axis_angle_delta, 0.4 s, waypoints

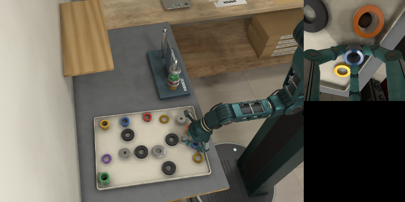R 344 2 25, 0 0 -100, -99 12 0, 38, tips 0 -29 152, 23 13 152, -23 13 152. Base. Camera 645 484 1124, -12 -55 -83, -98 19 2

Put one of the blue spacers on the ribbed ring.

position: 0.0 0.0 0.6; gripper: 2.0; thumb: 0.0 0.9 -0.3; index: -1.1 -0.6 -0.4; middle: 1.0 -0.6 -0.5
base: 0.0 0.0 0.0
